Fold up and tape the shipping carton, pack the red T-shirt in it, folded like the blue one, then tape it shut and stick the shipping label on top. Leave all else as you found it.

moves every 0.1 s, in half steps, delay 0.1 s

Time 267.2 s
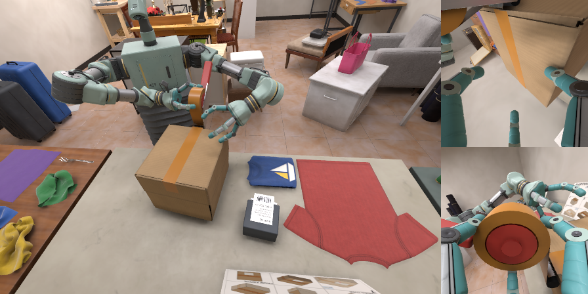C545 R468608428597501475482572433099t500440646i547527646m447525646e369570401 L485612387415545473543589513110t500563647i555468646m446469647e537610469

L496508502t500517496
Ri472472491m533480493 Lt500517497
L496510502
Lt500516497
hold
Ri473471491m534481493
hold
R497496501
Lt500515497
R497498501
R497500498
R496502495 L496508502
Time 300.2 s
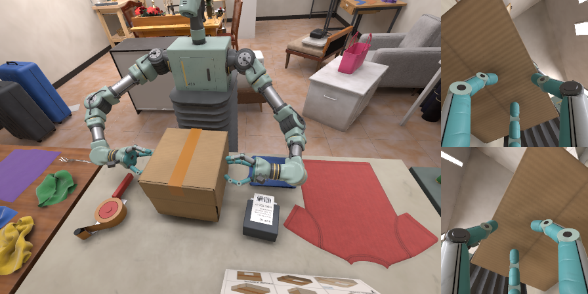C545 R420642383599495484505600499063t500460647i534520646m465520647e342619455 L498642369401496516504400499063t500540646i534480647m466480646e571644429

R520496499 L481498506
R520498499 L481498506
R520498499 L479496505
R522498500 L478496507
R519496501 L483496508
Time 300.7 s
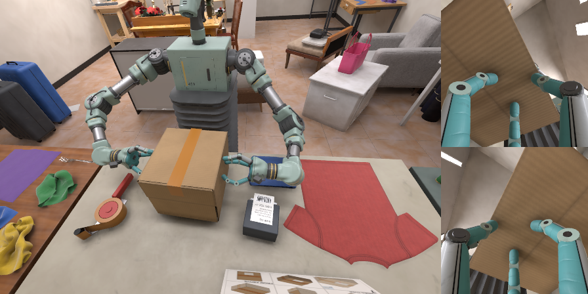C545 R423642382599496483504600499063t500460647i534519646m465519646e342620454 L496642369401496516504400499063t500540646i535480646m466480645e571645429

R513496502 L488496507i500501501m499500501
R511496502i500502502m501502502 L491496506m499500502
hold
R511496502 L491496506
R511496502i501502501m501502501
L491496506m498499502
R509496504i501502501m501502501
hold
Ri501502501
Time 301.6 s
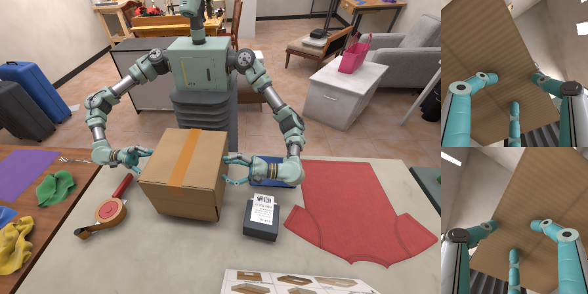C545 R423642382599496484504600499063t500460647i535520647m466520646e342620454 L496642369401497516503400499063t500540646i535480646m466480647e571645429

Ri501502500m501502501
Li500501501
R509498501m500502501 Lm497499501
R509498501i500502500
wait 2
R509492501 L491492506
R509484501m499502501 L491484506
R509476501 L492474504
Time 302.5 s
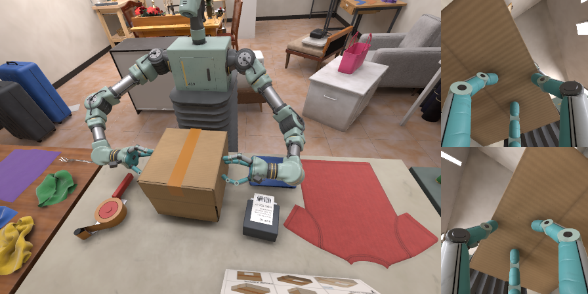C545 R423641382599496484504600499064t500460647i535521647m466521646e342620454 L496642369401497516503400499063t500540646i534480647m466480647e571645429

R511470502 L492470504m497498500
R511468502501500496500i500499500 L492468504
R509468501503500495500m499499501 L491470506505500503500m497499500
R507470500506500495500 L491470503509502504500i501501500
R507470500509500494500i500499501m499498501 L491472503512502503500
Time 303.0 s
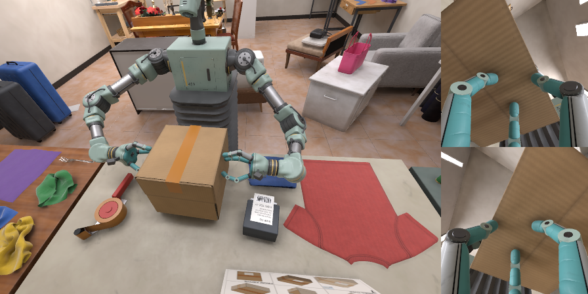C545 R423636382599495484505600501065t500460647i534521646m465522647e341617454 L496636369401496516504400497064t500540646i534480647m466479646e572643428

R506472499512502493500 L489472502514502505500
R506474499513502492500m500498501 L489474502515500503500m497500501
R508474498516502491500i501499501m500498501 L490474500517500504500
R508476498517502490500i501499500m500498501 L490476500518500502500
R508476498517502490500 L490476500519502504500i502501501
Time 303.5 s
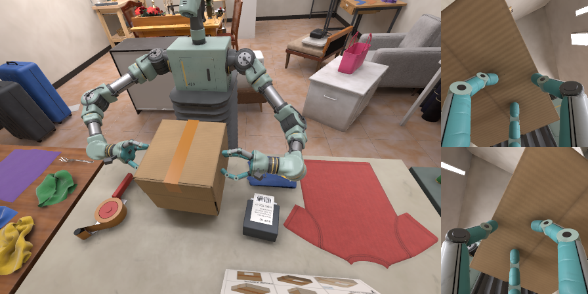C545 R422631381598493483509599511063t500460647i534520647m466520647e340615454 L496631368401493515505401486063t500540646i534480646m465480646e572642428

R506478499518502491500 L488478499519500504500
R506478499520502489500 L488478499521500505500i502500501
R505478496520502489500 L488478499522500503500i502500501
R507478497521502487500 L488478499524500504500m497499502
R507478497522502489500 L488480499525500502500
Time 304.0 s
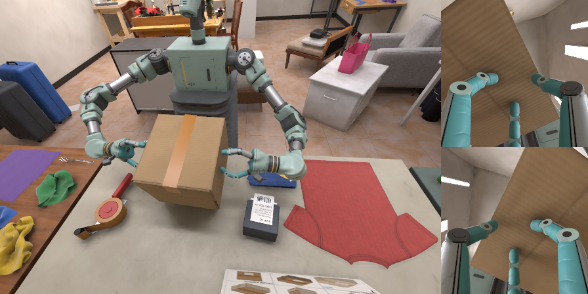C545 R421627380598489481516596525063t500460647i534519647m466519647e340614455 L495628367401490513506405471063t500540646i534480647m466481646e572642427

R507480497522504489500i501501500 L488480499525498502500
R507480497524504490500m499501501 L488480499525498502500
R507482497525504488500 L488482499527498504500m496498501
R506482499525504488500m498502501 L488484499527498504500
R506484499525504488500 L488486499529498503500m495497501
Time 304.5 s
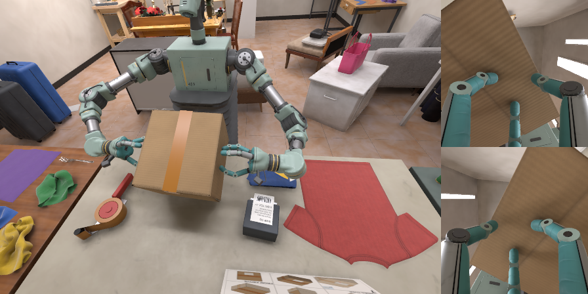C545 R421624379596487477522589540063t500460647i535519646m466518647e339613456 L495625365401487510507411455063t500540646i535480647m467482647e572642427

R507486497525506488500i500501501m498503501 L488486499529498503500
R507488497528506488500i500502501 L490490500529496503500m495496501
R506492499528506488500 L490492500530496501500i501499500
R506494499524504490500 L489494502525496502500m494496501
L489494502516498501500
